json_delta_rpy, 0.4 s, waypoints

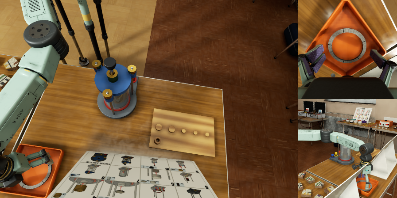R 892 134 789, 0 0 -100, 67 -75 0, 120. Base. Camera 886 491 1457, -43 4 -90, -8 99 8

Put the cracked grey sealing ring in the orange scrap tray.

{"arm": {"position": {"x": 0.0, "y": 0.0, "z": 50.0}, "rotation": {"roll": -0.2, "pitch": 0.1, "yaw": -0.4}}}
